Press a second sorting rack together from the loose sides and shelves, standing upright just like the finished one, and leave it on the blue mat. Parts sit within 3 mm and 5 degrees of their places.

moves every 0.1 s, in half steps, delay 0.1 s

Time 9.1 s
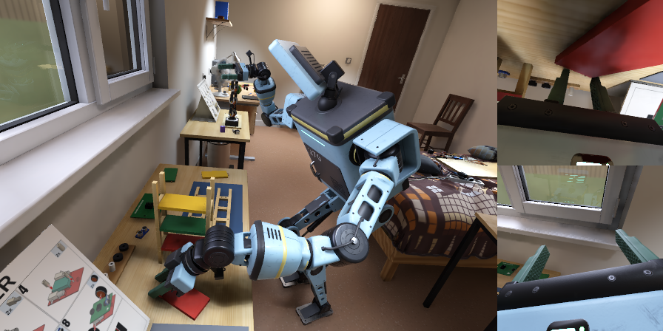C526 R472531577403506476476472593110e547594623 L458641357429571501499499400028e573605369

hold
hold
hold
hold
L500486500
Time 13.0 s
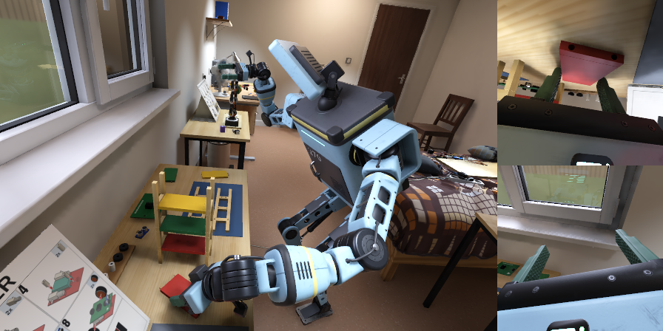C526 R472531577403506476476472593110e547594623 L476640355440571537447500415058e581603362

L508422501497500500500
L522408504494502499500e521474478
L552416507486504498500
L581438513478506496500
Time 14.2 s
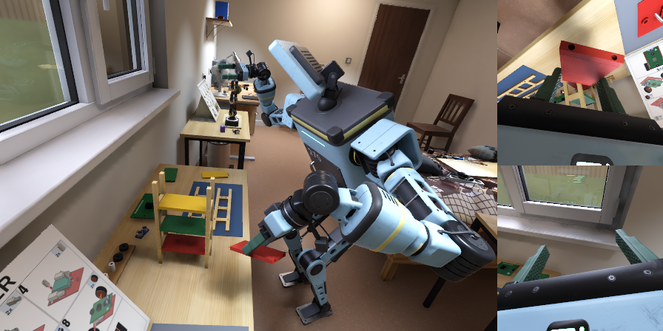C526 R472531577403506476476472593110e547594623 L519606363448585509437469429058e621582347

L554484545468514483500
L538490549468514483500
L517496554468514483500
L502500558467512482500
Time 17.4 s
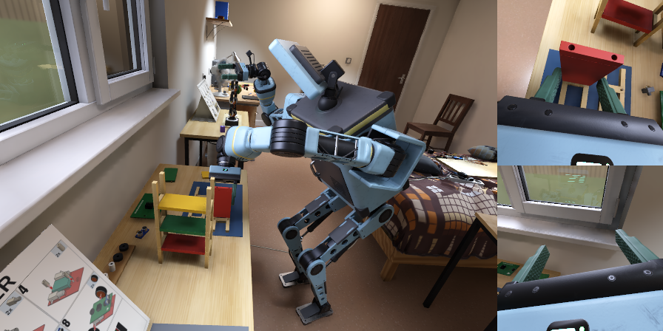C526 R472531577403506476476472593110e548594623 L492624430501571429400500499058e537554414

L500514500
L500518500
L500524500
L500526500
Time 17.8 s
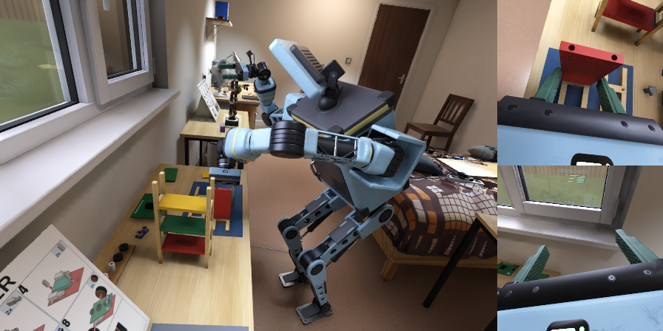C526 R472531577403506476476472593110e548594623 L492626430501570429400500499058e536555414

L500524500
hold
L502518499
L502512499
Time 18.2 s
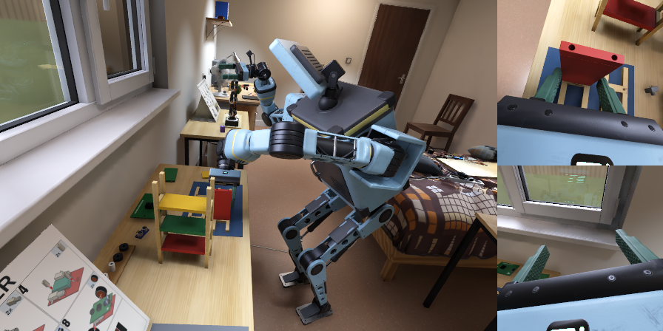C526 R472531577403506476476472593110e548594623 L492627430501569428400500499058e536556415

L502504499
L502498499
L500492500
L500492500
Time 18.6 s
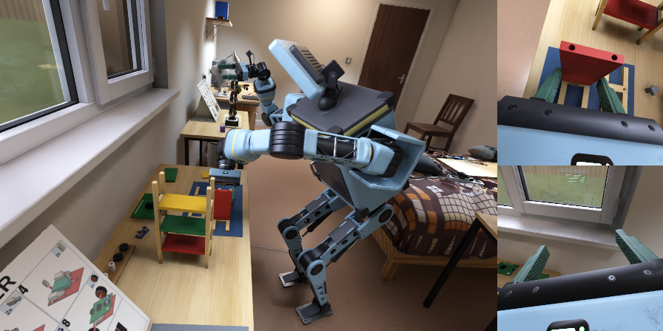C526 R472531577403506476476472593110e548594623 L492627430501571429400500499058e536556414

hold
hold
L500504500
L501508502
L501508502
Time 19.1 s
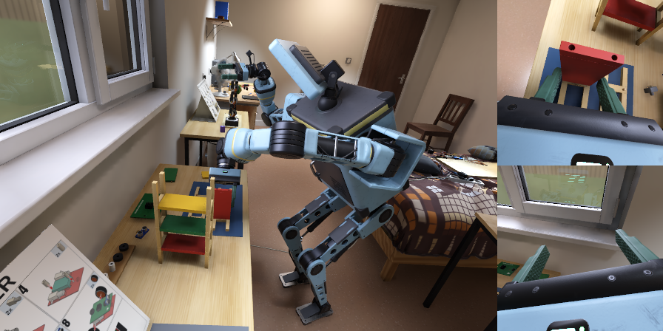C526 R472531577403506476476472593110e548594623 L492626430501571429400500499058e536555414

L500504500500500500517
hold
hold
hold
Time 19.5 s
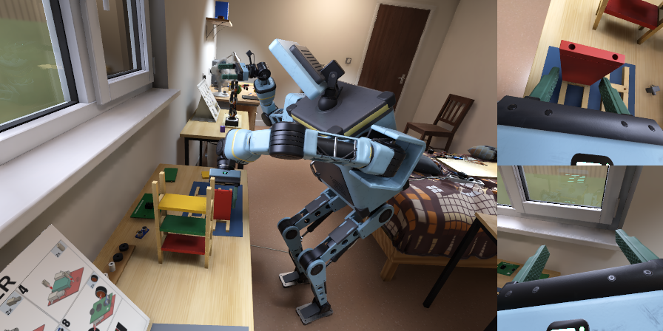C526 R472531577403506476476472593110e548594623 L493627430501571429400500499074e536556414

hold
hold
R500512500494498495497 L500482510
R502526499487496489492 L500460520
R502540499479494485500 L498436531e506452525
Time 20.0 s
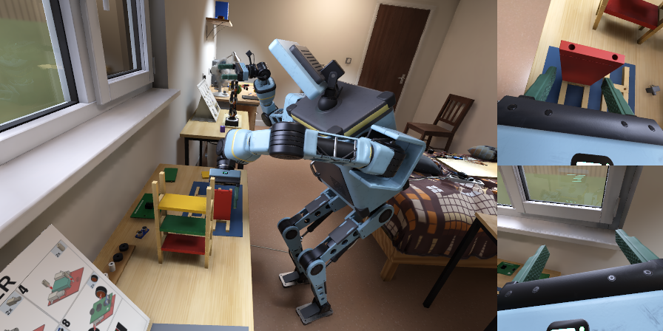C526 R472532577403507476475474593110e548594623 L493626430501571430400500499075e536555414

R500552497473492480494 L498424531e509438536
R500558497472492475500 L497420502
R503556498472494475495 L494426465
R504554495474496474500 L493432436500500500500
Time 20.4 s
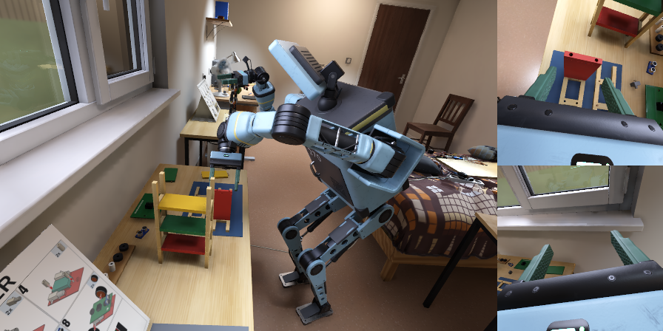C526 R472542577406515469468495594096e549602620 L492611435500571429400500499075e538544418

R502556496474496474497 L495438427
R500558497475496472500 L493440426
R498558494475498472500 L492442424
R497554490477502472500 L492442424
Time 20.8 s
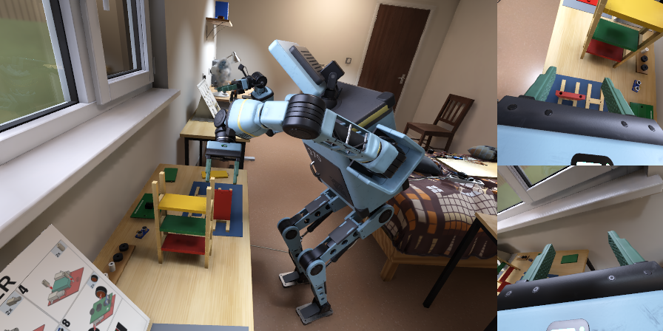C526 R472554576412526461466520592088e551608618 L491597420500571430400500499075e544536408

R495552486479502471495 L492444427
R490552483478502469500 L493456443
R488552479478504469500 L496472464
R485550476479506468500 L497486482
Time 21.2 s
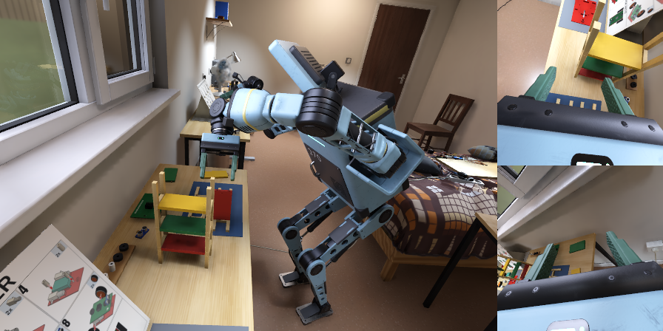C526 R471566573418538457474543587083e552611617 L489585405500571430400500499075e550531399

R484548475481506470496
R482546471481504470500
R482546468481504470500
R480546465481506470500
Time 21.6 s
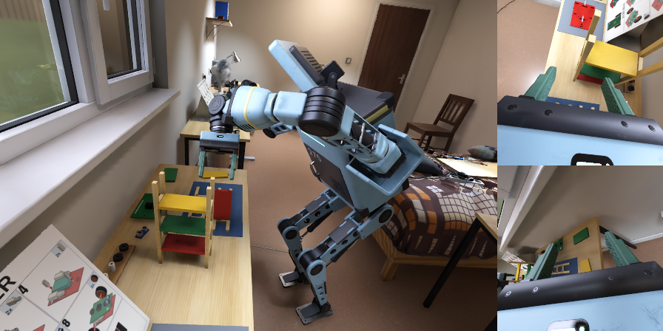C526 R467576567426549453489560579079e551609617 L489583403500571429400500499075e550530398

R479544464479506468497
R477542462481506467500
R476542460482508468500
R475540459482508468500e474480499
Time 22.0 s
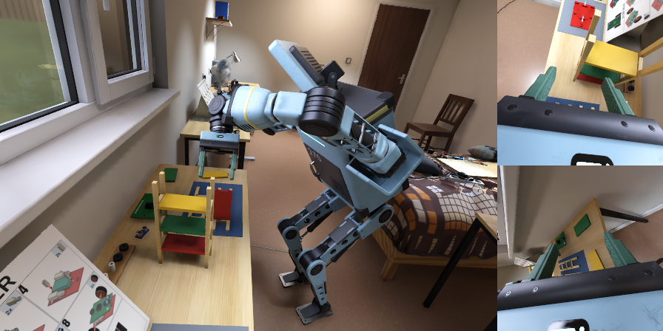C526 R463586559437558448508572569076e547605618 L488583403500571429400500499075e550530398

R474540460482506468496
R471540457482506468500
R472538454482508468500
R472538454483508470500
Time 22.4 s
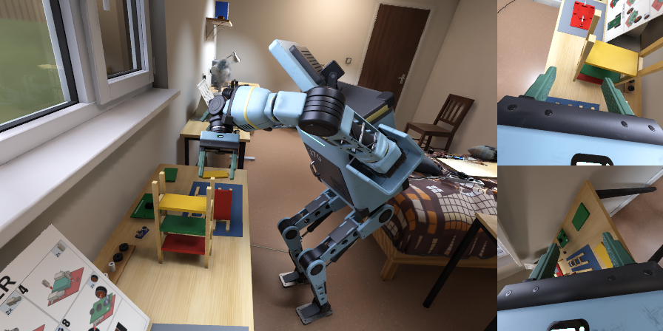C526 R457595550449564442530576558072e541600617 L489583403500571429400500499075e550530398

R470538452483508470500
R470536452484508467500
R469536451485508466497
R469536451490510465500
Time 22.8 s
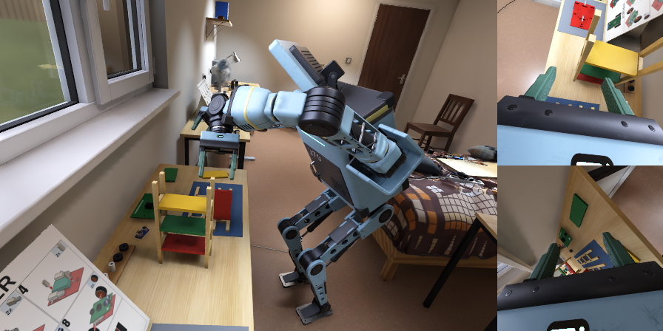C526 R450603540461567437551573546072e531601610 L489583403500571429400500499075e550530398

R469536451493510466500
R469536451495510466500
R470538452495512466500
R469536453495514466500
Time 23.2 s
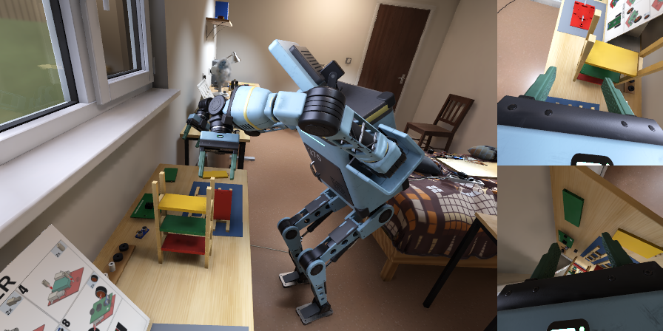C526 R443611529475571434572559537069e519605597 L488583403500571429400500499075e550530398

R469536453497512465500
R470536452500512466500
R469536453500514466500
R468536452500514466500
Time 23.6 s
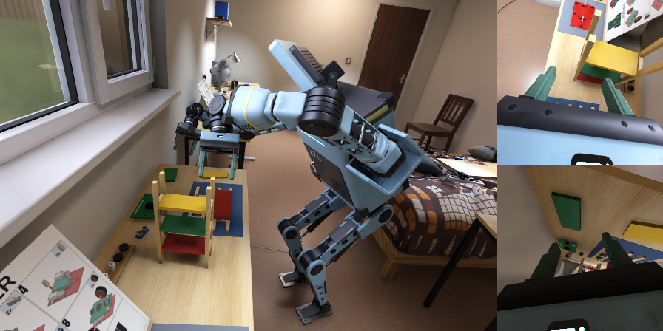C526 R436619519488574434588539528069e510605583 L488583403500571429400500499075e550530398

R468536452503512466500
R470534455504512468500
R471532457503514470500
R475526466504512475500
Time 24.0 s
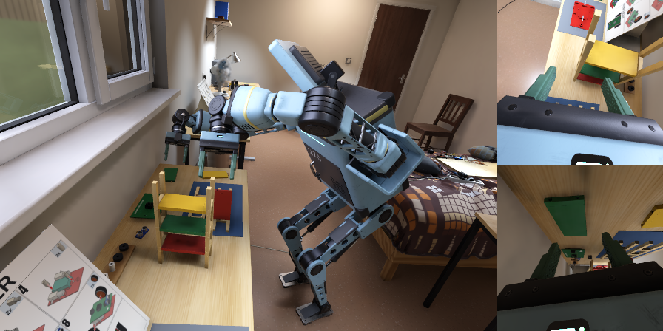C526 R429627509502576435597514520069e501600566 L488584403500571429400500499075e550530398

R484518477504508482500
R492510489
R498506497500502497500
hold
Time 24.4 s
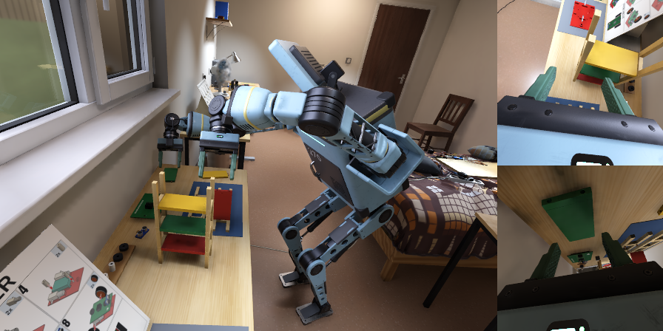C526 R426631503509577436599500514069e497592554 L488584403500571429400500499075e550530398

hold
R499520506
R499540508
R501542504
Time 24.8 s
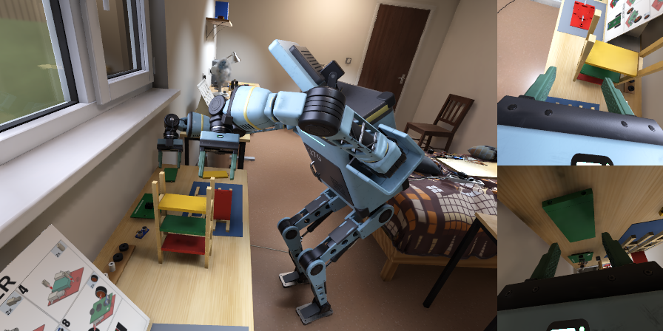C526 R426633504509576436599500514069e497592553 L489583403500571429400500499075e550530398

R502528499
R500516497 L502500499
hold
hold
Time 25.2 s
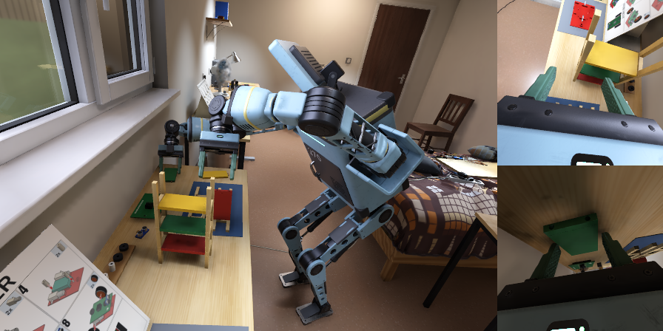C526 R426640504509576436599500514069e497594552 L489584403500571429400500499075e550530398

R500500500500502500460
R500500500500502500460
R500500500500500500460
R500500500500500500490
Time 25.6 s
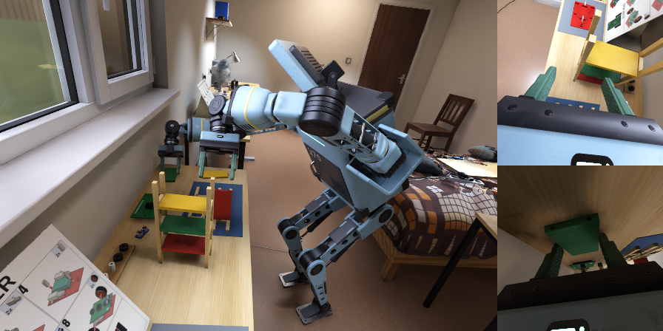C526 R426640504508576436599500513059e497594552 L489584403500571429400500499075e550530398

R500500500500500500490
R500500500500500500490
hold
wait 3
R500476500
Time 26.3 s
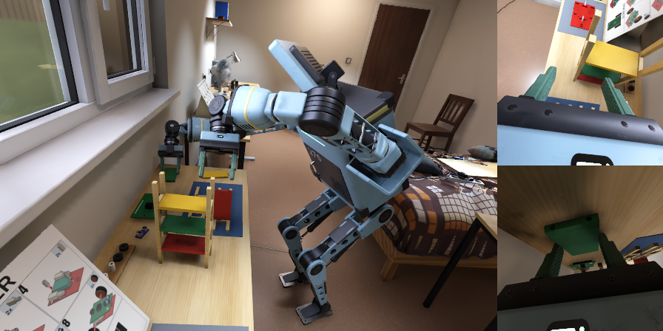C526 R426640504508576436599500513058e497594552 L489584403500571429400500499075e550530398

R504454499
R522452499500498503500
R540462501500496503500
R550468501500494503500e524544547
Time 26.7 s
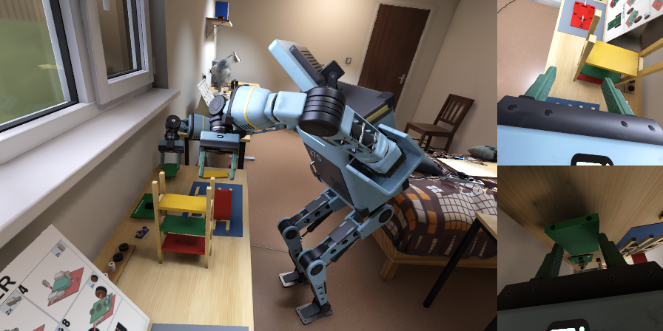C526 R428632504508577436599501513058e498596557 L489584403500571429400500499075e550530398

R554470496497490507500e524540540
R556480489495480516500
R554486486494472522500
R549490482493470525500
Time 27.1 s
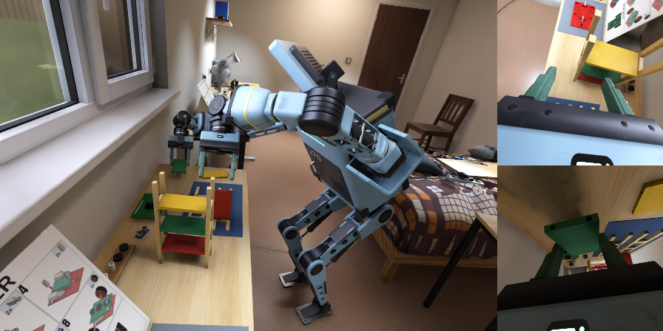C526 R439626503507577436597509521058e504605567 L489584403500571429400500499075e550530398

R546492482493470525500
R544494483493472525500
R543494484493472525500
R542492482494472526500
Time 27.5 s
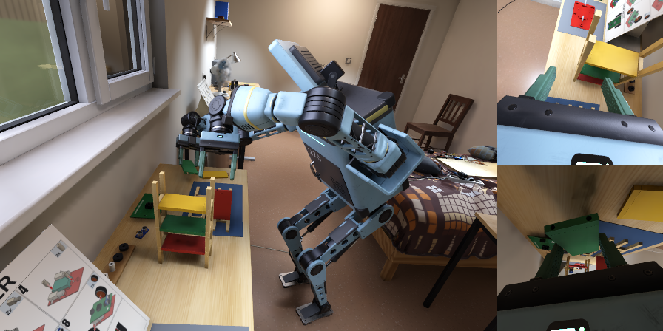C526 R449625499507575434587528541058e508610572 L489584403500571429400500499075e550530398

R544492483496472525500
R544494483496472525500
R542494482494472526500
R542494482494472526500
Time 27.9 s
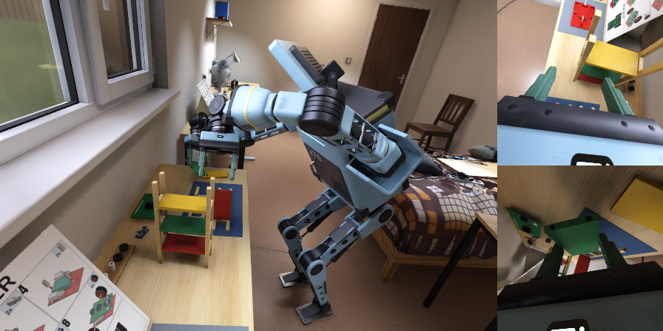C526 R459623495506574433570545556058e511613576 L489584403500571429400500499075e550530398

R542494482496472525500
R539492482494472526500
R538492480494472526500
R535494480494474526500
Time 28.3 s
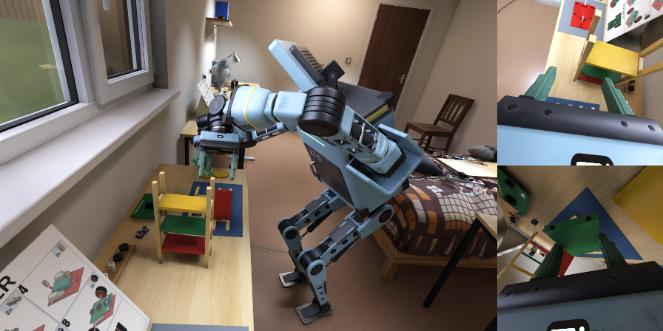C526 R467622491505573432546559567058e513615578 L489584403500571429400500499075e550530398

R534494478494474526500
R532494479496472525500
R531492478497472527500
R528492477495474528500
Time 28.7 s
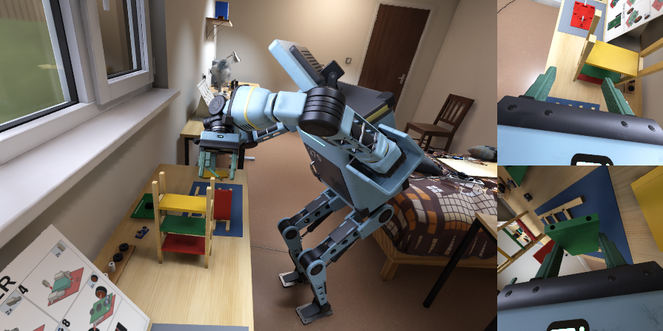C526 R475620486505572431519567571058e515616578 L489584403500571429400500499075e550530398

R528492477494474526500
R525494477494474526500
R522494476495474528500
R521494475495472528500
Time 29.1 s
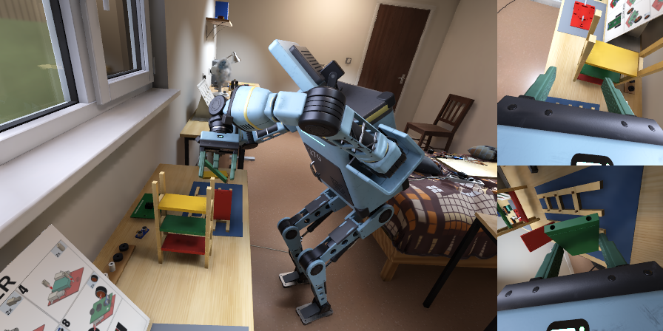C526 R481619481504571429490571570058e515617577 L489584403500571429400500499075e550530398

R521492475495472528500
R518492474495474528500
R516492474495474528500
R515492472495474528500
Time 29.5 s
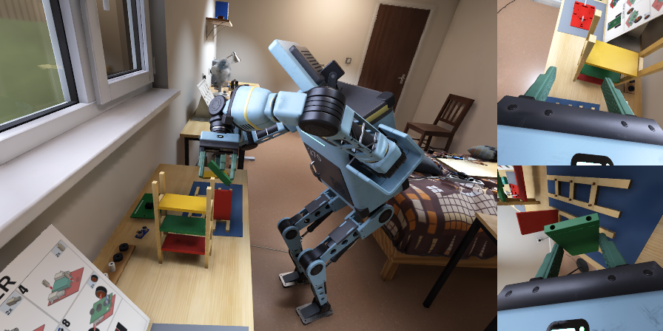C526 R485617476503570428462567563058e514617575 L489584403500571429400500499075e550530398

R512494472495474528500
R512494472497474527500
R509492471497474527500
R508492470495474528500
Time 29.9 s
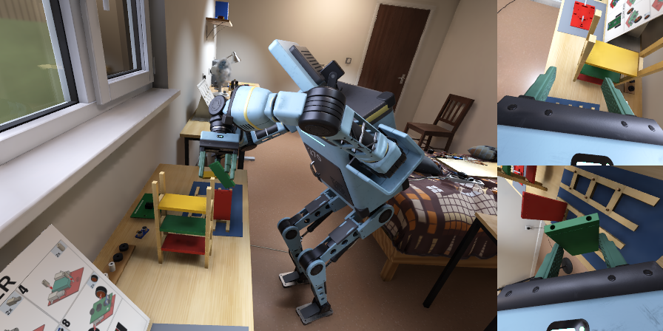C526 R488616470503568427437558552058e512617571 L489584403500571429400500499075e550530398

R506494471494476529500
R508494470495476528500
R508492470497476530500
R506492471497476530500
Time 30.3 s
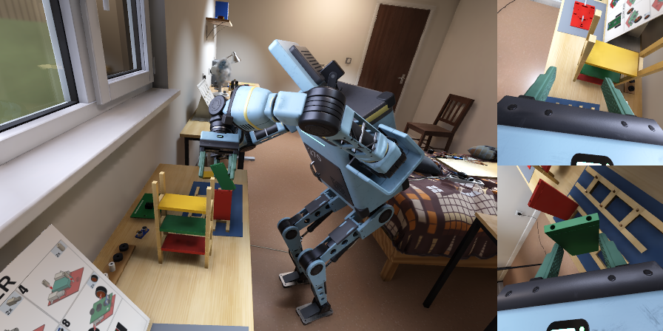C526 R489615463503567426418543536058e511616567 L489584403500571429400500499075e550530398

R506494471495474528500
R506494471497474530500
R506494471497476530500
R505492469497476530500
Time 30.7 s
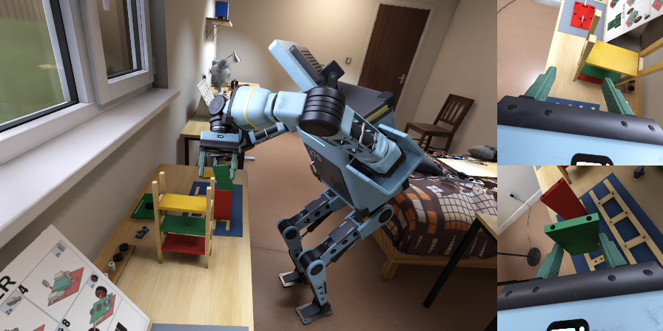C526 R491613457502566425405524518058e509615563 L489584403500571429400500499075e550530398

R505498466497478527500
R507512458498480524500
R506522456497486520500
R503522466499494508500
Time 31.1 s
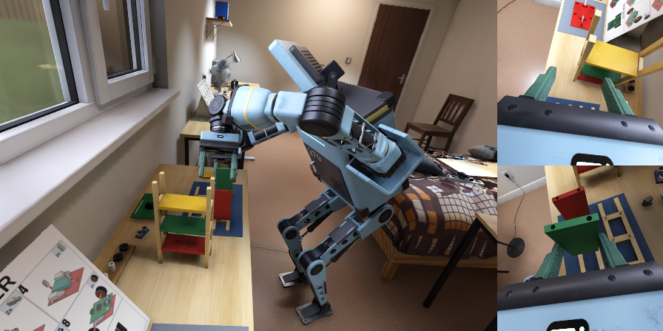C526 R492613449501565424400504501058e507614557 L489583403500571429400500499075e550530398

R500516480
R500508493500500500500
hold
hold
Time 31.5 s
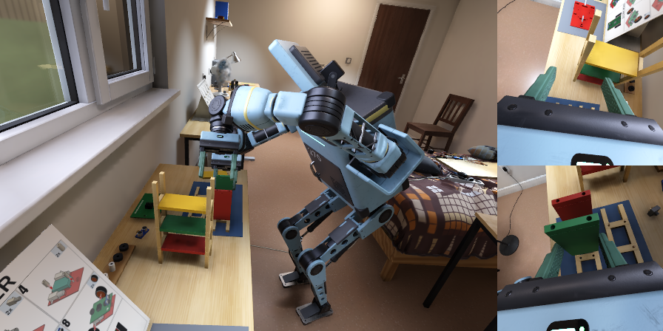C526 R492617444501565424400500498058e508615553 L489584403500571429400500499075e550530398

R500506507
R499512513498500501500
R498514511
R500512503
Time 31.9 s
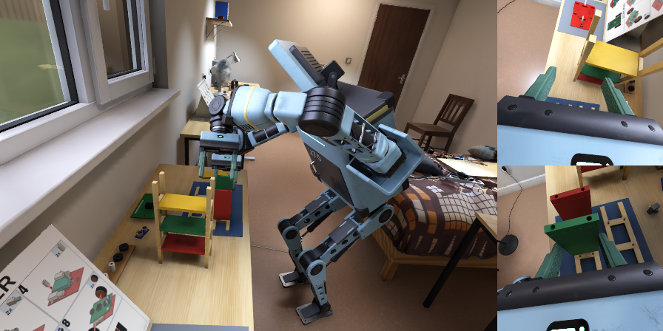C526 R492618445501564423400499499058e508616555 L489584403500571429400500499075e550530398

R500510500
R500510500
R500512500
R500514500
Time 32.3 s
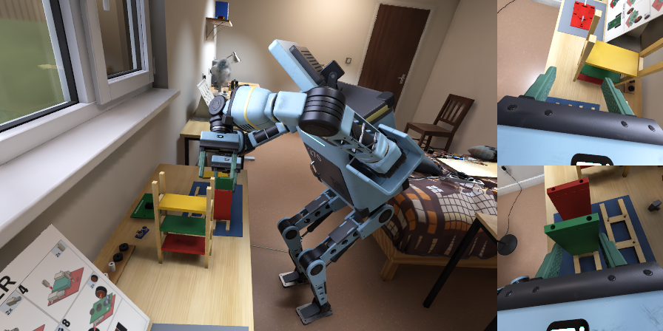C526 R492621446501564423400499498058e509617556 L489584403500571429400500499075e550530398

R500520500
R500526500
R500526500
R500526500
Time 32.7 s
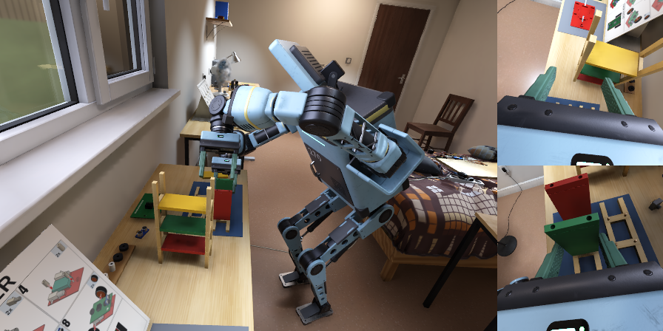C526 R492622446500563422400499499058e510618557 L489583403500571429400500499075e550530398

hold
R500518500504500499500
R500512500
R500506500
R500498500
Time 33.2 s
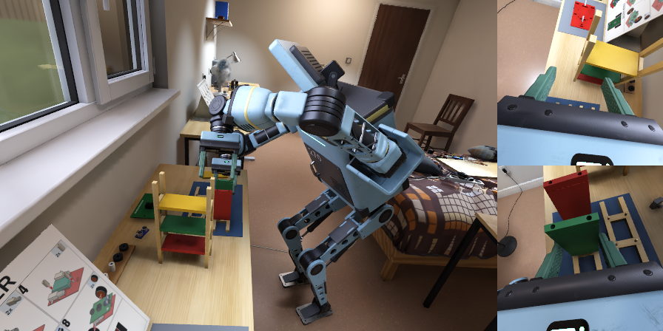C526 R492623446500562422400499499058e511619557 L489583403500571429400500499075e550530398

R500494500
R500492500
hold
hold
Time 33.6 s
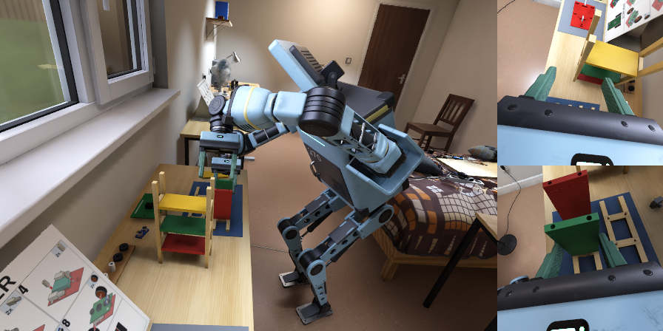C526 R492622446500564423400499499058e510618556 L489584403500571429400500499075e550530398

hold
R501504502
R500510503497500500500
hold
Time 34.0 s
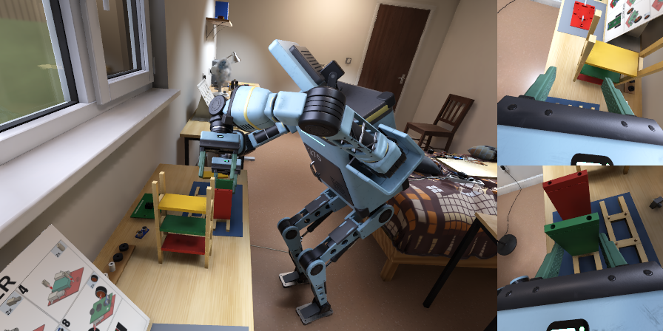C526 R492622446501564423400499499058e510618557 L489583403500571429400500499075e550530398

R498504501500500500517
hold
hold
hold
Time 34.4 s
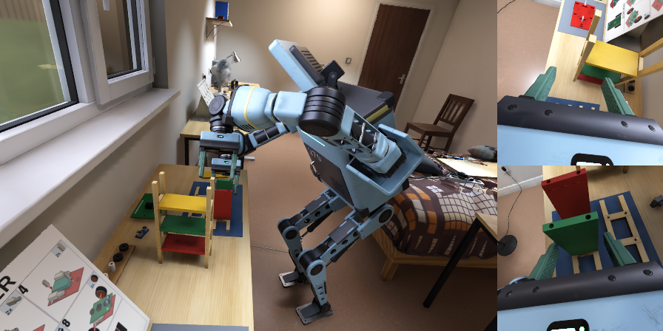C526 R492623446501563423400499499075e510619557 L489584403500571429400500499075e550530398

hold
hold
R500484517
R500466537
R496454560504502495500
